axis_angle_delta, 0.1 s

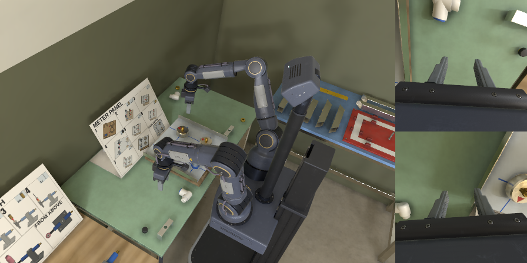R 519 -229 114, -1 0 -100, -44 90 0, 47. L 363 257 118, 1 -1 -100, -16 99 -1, 48. Base. Camera -79 997 1296, 28 -65 -70, -87 -48 10

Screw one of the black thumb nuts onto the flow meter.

right position: 6.2 -0.3 -1.1; rotation: 0.01 -0.02 1.00 17.3; gripper: 5.1
left position: -1.1 6.2 -1.0; rotation: 0.12 0.04 0.99 4.6
base: 0.0 0.0 0.0
